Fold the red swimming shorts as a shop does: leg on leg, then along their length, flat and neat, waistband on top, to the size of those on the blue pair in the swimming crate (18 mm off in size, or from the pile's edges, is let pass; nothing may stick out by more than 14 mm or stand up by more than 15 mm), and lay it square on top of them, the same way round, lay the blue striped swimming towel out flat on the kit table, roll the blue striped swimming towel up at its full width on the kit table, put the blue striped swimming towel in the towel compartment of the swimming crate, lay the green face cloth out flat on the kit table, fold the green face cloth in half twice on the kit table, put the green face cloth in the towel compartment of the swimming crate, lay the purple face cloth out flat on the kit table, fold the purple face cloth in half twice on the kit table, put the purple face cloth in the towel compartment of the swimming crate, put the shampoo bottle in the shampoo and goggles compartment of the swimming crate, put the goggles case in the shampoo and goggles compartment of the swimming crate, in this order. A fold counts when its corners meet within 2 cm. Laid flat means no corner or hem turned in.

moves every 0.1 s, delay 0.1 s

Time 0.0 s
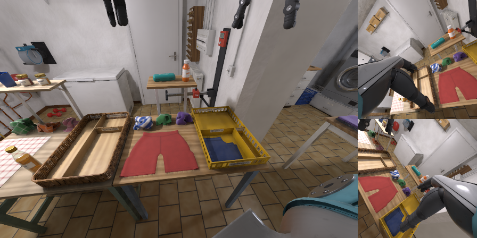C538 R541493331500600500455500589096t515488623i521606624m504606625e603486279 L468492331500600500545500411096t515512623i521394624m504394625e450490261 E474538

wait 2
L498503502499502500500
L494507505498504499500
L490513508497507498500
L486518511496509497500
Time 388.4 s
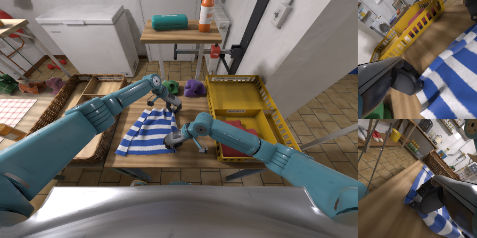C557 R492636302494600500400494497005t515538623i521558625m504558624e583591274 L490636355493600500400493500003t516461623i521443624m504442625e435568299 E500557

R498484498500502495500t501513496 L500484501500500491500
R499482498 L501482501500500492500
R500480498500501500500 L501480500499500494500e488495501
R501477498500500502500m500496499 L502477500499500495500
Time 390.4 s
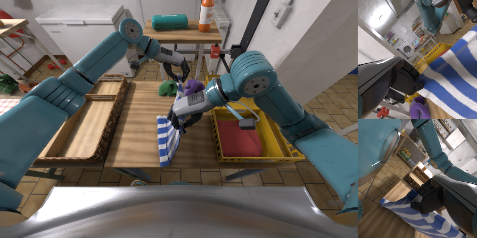C557 R502575298485599501401485500005t515538624i521558625m504558625e590572290 L500575353529596500404529500003t516460623i521443624m504442625e420553303 E500557

R516458498500499503500 L516457499500500495500
R518457498500499502500 L517456499500500495500
R518456498500500502500 L518455499500500496500
R515466498 L515464499500499497500
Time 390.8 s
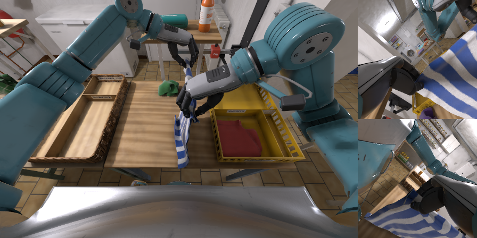C557 R509557297481598500402481499005t515538624i521558625m504558625e594562294 L507557352535594500406535500003t516460623i521443624m504442625e423545306 E500557

R507483498500500501500 L508482500
hold
R499500500
L500500501500500500500
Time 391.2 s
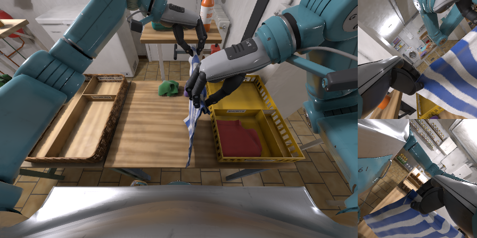C557 R512548296479598500402479499005t515538624i521558625m504558625e595557296 L511548352537593500407537499003t516460623i521443624m504442625e426541307 E500557

hold
hold
hold
hold
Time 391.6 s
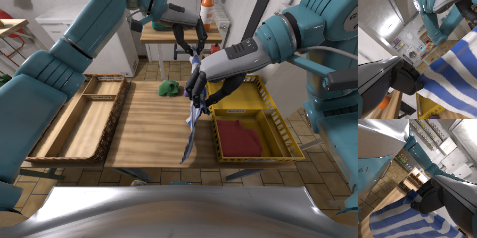C557 R513548296479598500402479499005t515538624i521558625m504558625e595557296 L511548352537593500407537500003t516460623i521443624m504442625e426541307 E500557

hold
hold
hold
hold
